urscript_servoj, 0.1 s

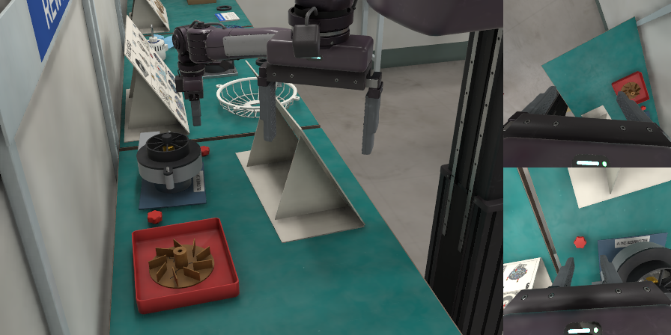R joints 12 6 40 74 32 -86 -63, 386 -525 906, 0 1 -100, 17 98 1, 46. L joints 130 62 -124 136 -79 14 -145, 344 236 1208, 0 0 -100, 82 -57 0, 110. Torso joints 945. Base. Camera 562 795 1514, -20 -84 -50, -97 26 -4
servoj([0.2010, 0.1121, 0.7028, 1.2856, 0.5640, -1.5005, -1.0970]) # right
rq_move(148) # right
servoj([2.2725, 1.0832, -2.1587, 2.3744, -1.3797, 0.2458, -2.5309]) # left
rq_move(0) # left
set_torso([0.945])
set_base([0.000, 0.000, 0.0000])

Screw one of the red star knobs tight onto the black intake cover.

servoj([0.3229, 0.1026, 0.8501, 1.0680, 0.6979, -1.2954, -0.9703]) # right
servoj([2.2717, 1.0823, -2.1590, 2.3731, -1.3794, 0.2457, -2.5315]) # left
